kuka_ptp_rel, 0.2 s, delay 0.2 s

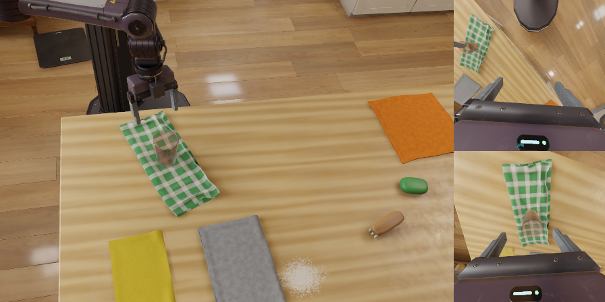R joints 96 81 -97 113 -82 -9 148, 442 -400 180, 19 -9 -98, 44 90 1, 99. L joints 142 -10 -128 65 -75 65 155, 511 -33 430, 0 0 -100, 0 100 0, 110. Torso joints 759. Camera 960 -1002 1101, -26 53 -80, 83 55 10

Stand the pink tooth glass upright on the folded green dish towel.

R: PTP_REL {A1 0.04, A2 0.08, A3 0.05, A4 0.08, A5 -0.07, A6 0.02, A7 0.00}
L: PTP_REL {A1 0.04, A2 0.10, A3 0.12, A4 0.14, A5 -0.03, A6 -0.10, A7 0.06}
